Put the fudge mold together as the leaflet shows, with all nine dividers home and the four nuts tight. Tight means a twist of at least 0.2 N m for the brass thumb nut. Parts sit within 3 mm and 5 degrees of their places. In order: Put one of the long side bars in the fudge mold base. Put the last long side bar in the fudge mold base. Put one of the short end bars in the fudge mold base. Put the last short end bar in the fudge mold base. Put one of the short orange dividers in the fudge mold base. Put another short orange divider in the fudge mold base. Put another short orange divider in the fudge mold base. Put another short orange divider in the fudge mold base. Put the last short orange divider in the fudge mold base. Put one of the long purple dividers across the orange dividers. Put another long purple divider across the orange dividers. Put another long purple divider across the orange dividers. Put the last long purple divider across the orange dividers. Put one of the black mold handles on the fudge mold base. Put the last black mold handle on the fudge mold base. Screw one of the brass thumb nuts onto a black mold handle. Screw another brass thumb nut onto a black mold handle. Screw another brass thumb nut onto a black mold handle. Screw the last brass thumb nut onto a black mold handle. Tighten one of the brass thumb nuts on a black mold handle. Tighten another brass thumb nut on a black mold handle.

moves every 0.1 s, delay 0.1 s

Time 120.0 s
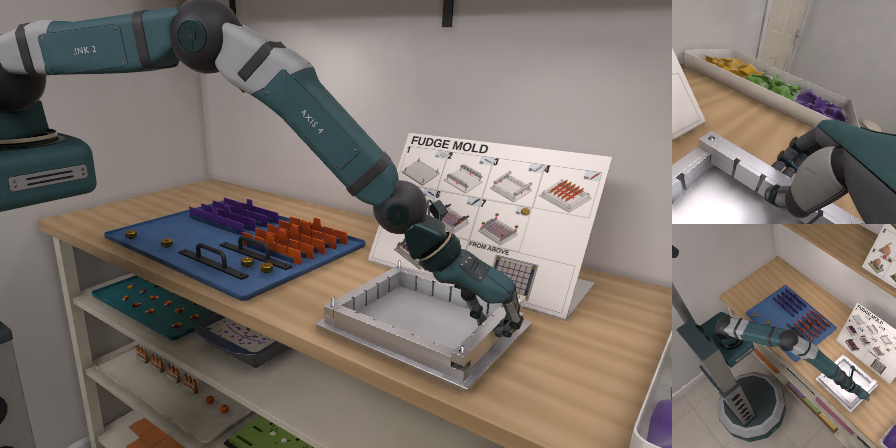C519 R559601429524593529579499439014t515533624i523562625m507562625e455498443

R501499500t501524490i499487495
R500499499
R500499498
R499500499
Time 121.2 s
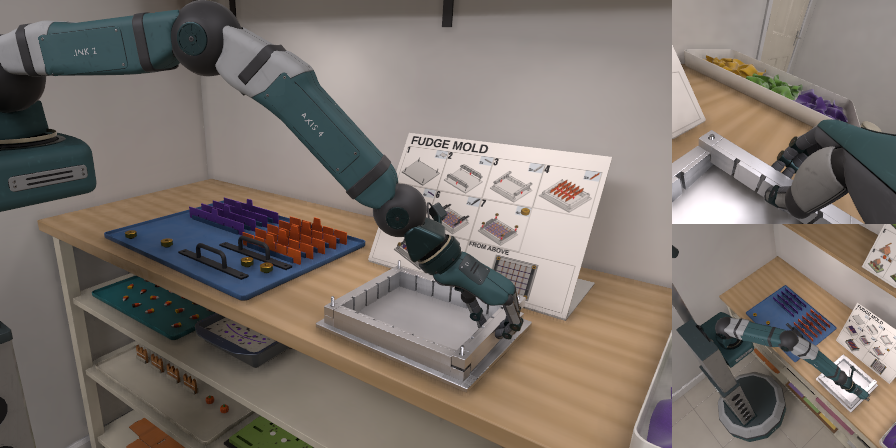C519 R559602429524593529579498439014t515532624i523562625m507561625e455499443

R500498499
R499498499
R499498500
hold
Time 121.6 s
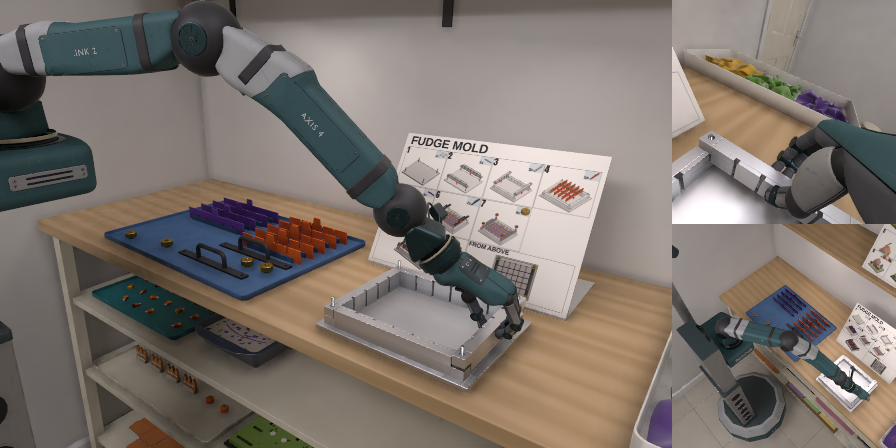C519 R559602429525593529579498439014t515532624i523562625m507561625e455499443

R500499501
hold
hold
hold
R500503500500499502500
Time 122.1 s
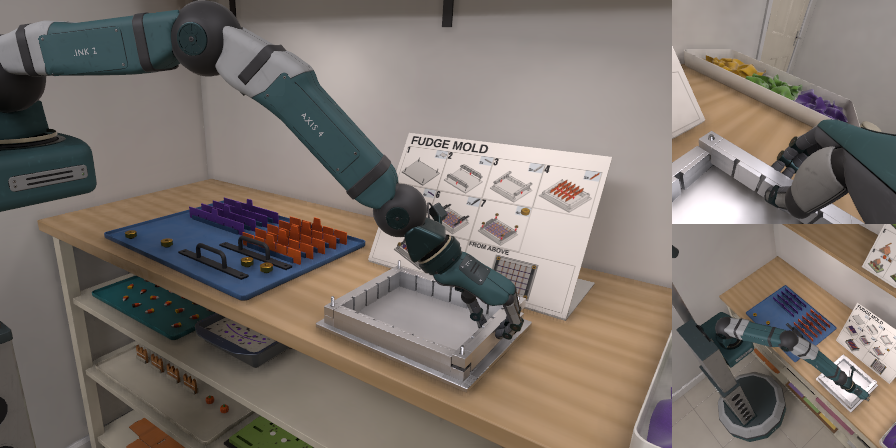C519 R559602429525593529579498439014t515532624i523562625m507561625e455499443

R500507500500499503500
hold
R500501501
hold
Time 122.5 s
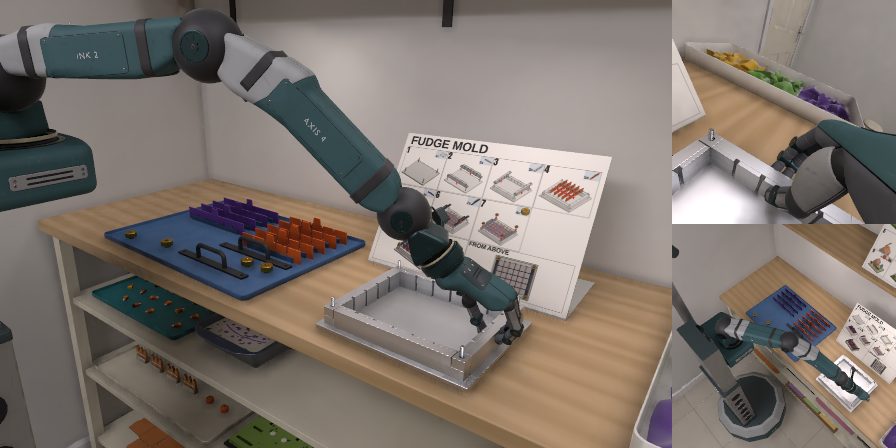C519 R559604429522593529579500439014t515532624i523562625m507561625e455501443

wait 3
R500499501
hold
hold
R501500501t501513496i500494498m499494498
Rt500499500i500499500m500499500
Rt500498500i500502500m500502500
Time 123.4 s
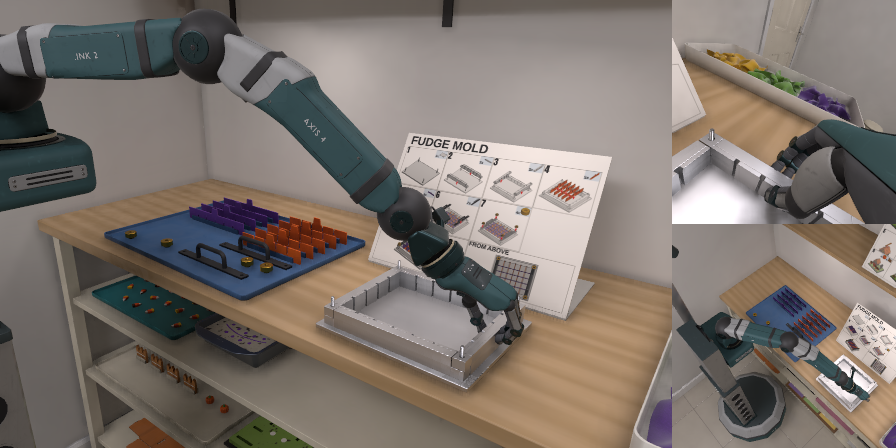C519 R559604429522593529580500439016t515531624i524562625m506562625e455502443

Rt500496500i500504500m500504500
Rt500495500i500507500m500506500
Rt500495500i500507500m500506500
Rt500497500i500502500m500503500
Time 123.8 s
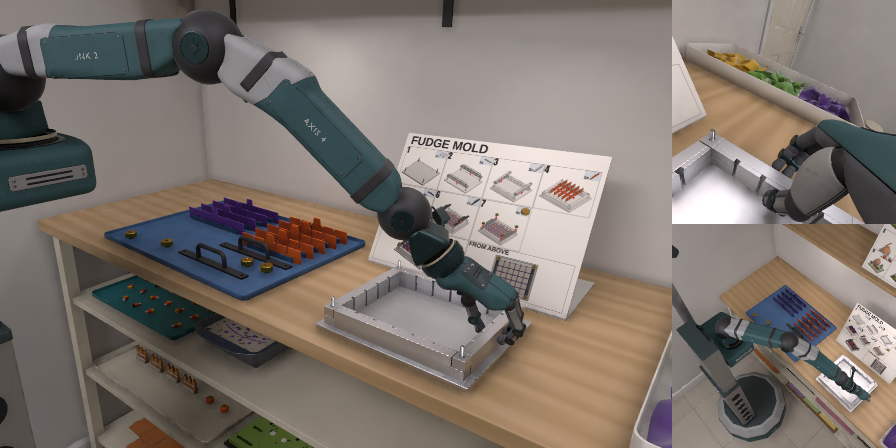C519 R559604429522593529580500439027t515526624i524568625m506567625e455502443

Rt500499500
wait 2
R500497500
R500492500
R500484500
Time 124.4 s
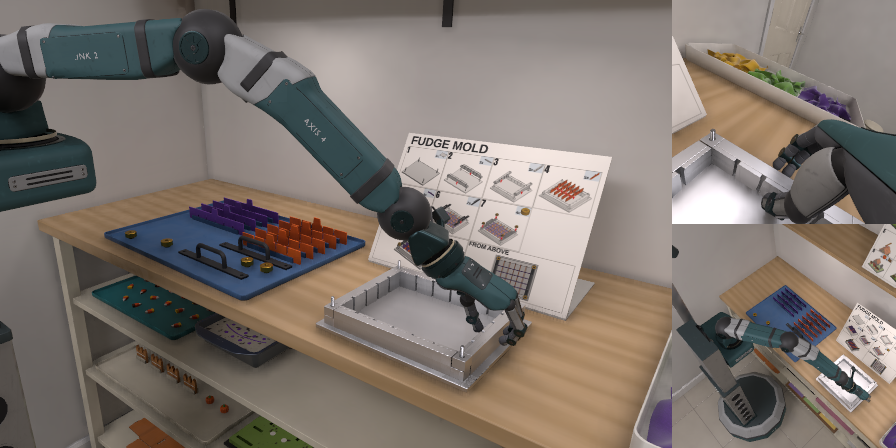C519 R560603429522593529580500439028t515525624i524568625m506568625e455501443

R499477500
R499477500
R499488500
hold
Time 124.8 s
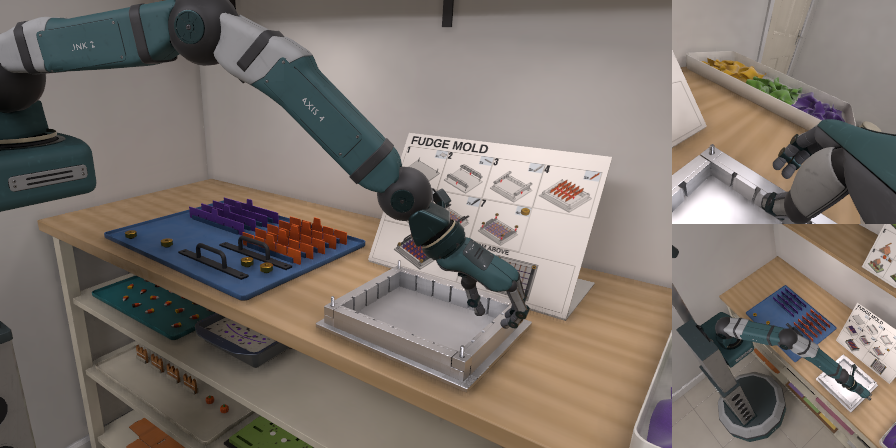C519 R559595429522593529580500439028t515525624i524568625m506568625e454494443

hold
hold
R494495506499498500500
R486490513498496501500t501502500i500502501
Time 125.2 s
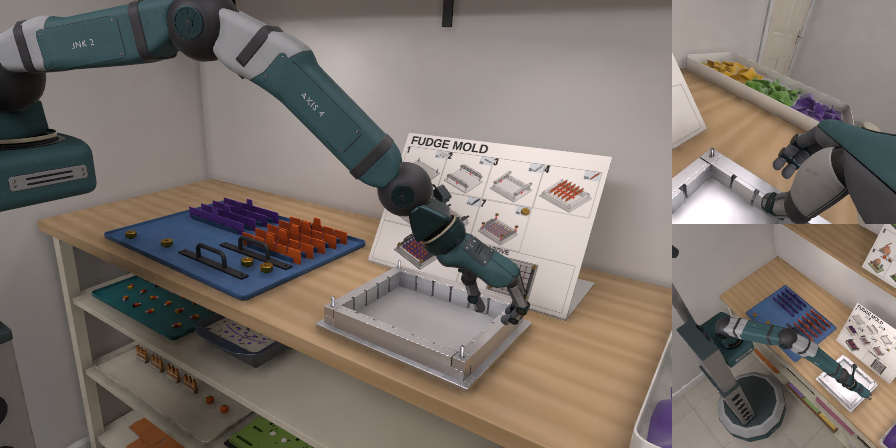C519 R559595429522593529580500440028t515525624i524568625m506568625e454493444

R476489524497494501500t501501500i500500501
R468493534497491502500i500501500
R463495540496490503500i500498500m500499500
R461496540496489503500t500501500
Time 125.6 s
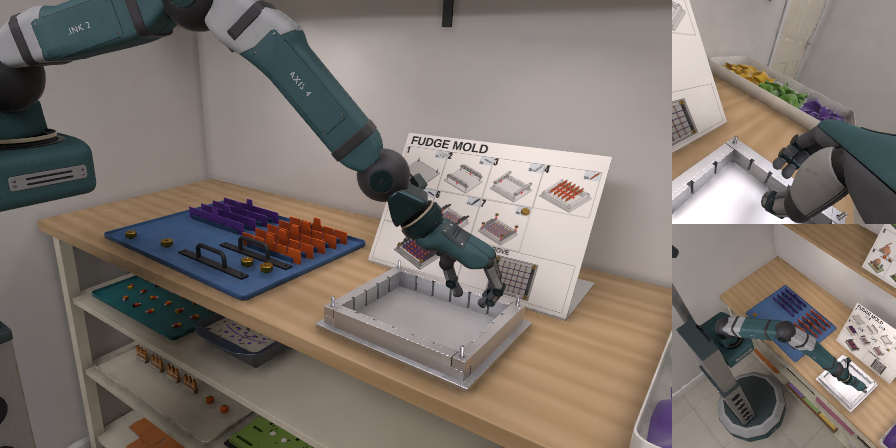C519 R548592440517595526585499448027t515526624i524569625m506568625e450479449

R460497540496489502500t500506499i500496499m500498499
R460498540496488502500t500501500i500499500m500499500
R460498539496488503500t500505499i500497499m500497499
R460497539496488503500t500499500i500501500m500501500
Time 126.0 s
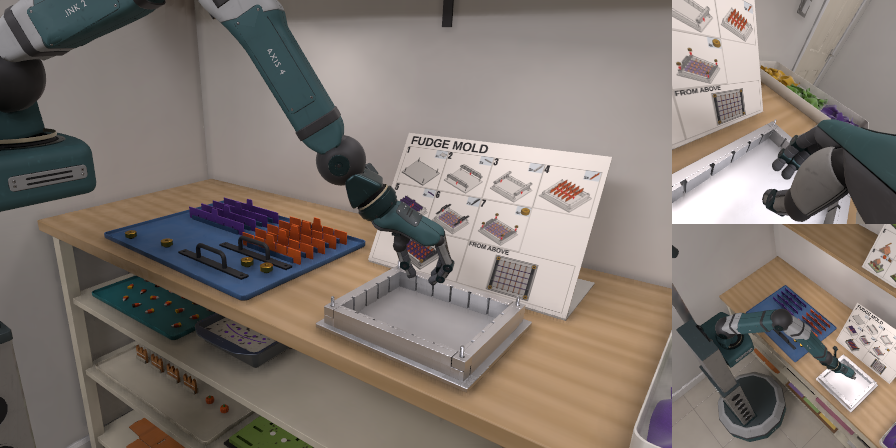C519 R531590456511597522593498463022t515529624i524566625m506566625e446468456

R462497541496487502500t500504499i500499500m500499500
R464497544495486502500t500498501i500502501m500501501
R464497545495485502500t500505499i500498500m500497500
R464498546495484502500t500498500i500501500m500501500
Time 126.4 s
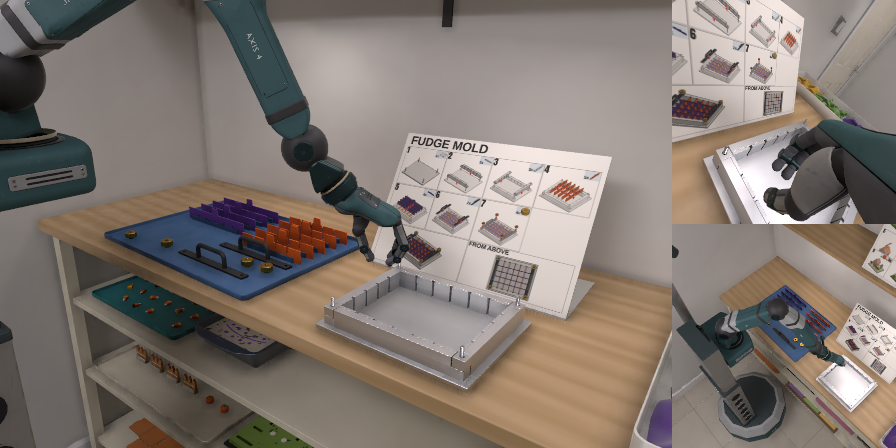C519 R515589472505598517598498481021t515530624i524566625m506566625e440460464

R465500547495483502500t500499500i500498500m500499500
R468501549495483502500i500501500
R472500552495482501500t500505499i500497499m500497499
R475500555495481501500t500499500i500499500m500501500
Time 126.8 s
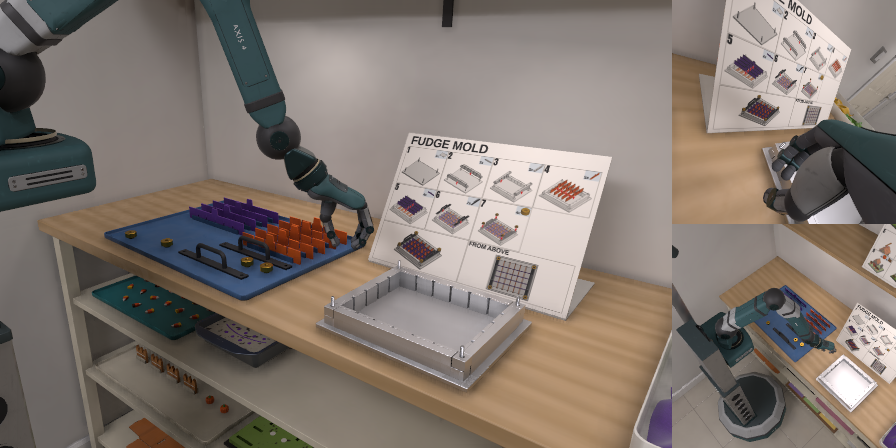C519 R501589490500599510600500506021t515530624i524565625m506565625e436457474

R478501556495480501500t500507498i499496499m500497499
R481502557495480500500t500499501i500499501m500499501
R485503558495480500500t500505499i500498499m500497499
R488503559494480500500t500498502i501500501m500499501
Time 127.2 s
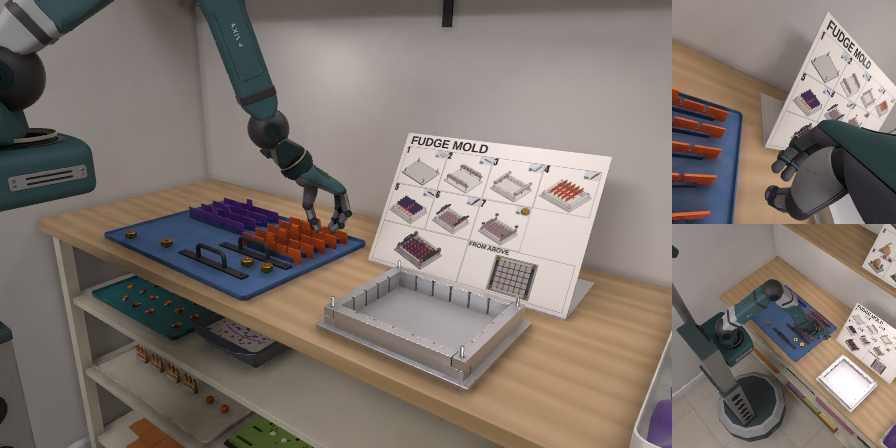C519 R492590512498600502594501534015t515533623i523563625m506563625e433457486

R492504558494480500500t500505499i500497499m500497499
R495505558495481499500t500498501i500499501m500499501
R496505556495482499500
R495505554495483499500i500502501m500501501
